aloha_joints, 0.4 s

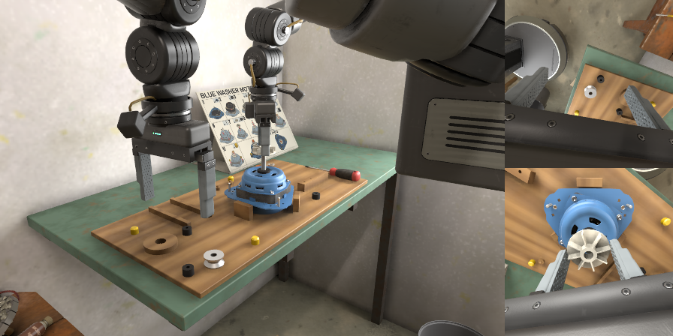R joints 105 18 -113 102 -70 10 136, 513 -140 175, 0 0 -100, -61 79 0, 59. L joints 113 41 -114 130 -72 7 86, 420 271 205, 0 0 -100, 100 1 0, 110. Torso joints 766. Base. Camera 39 647 430, 51 -80 -32, -84 -54 -1
[1.965, 0.721, -1.996, 2.262, -1.261, 0.127, 1.503, 1.00, 1.830, 0.310, -1.966, 1.781, -1.215, 0.176, 2.368, 0.54, 0.766, 0.000, 0.000, 0.000]

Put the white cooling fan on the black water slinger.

[1.965, 0.721, -1.997, 2.262, -1.261, 0.127, 1.503, 1.00, 1.818, 0.307, -1.970, 1.774, -1.210, 0.166, 2.365, 0.48, 0.766, 0.000, 0.000, 0.000]
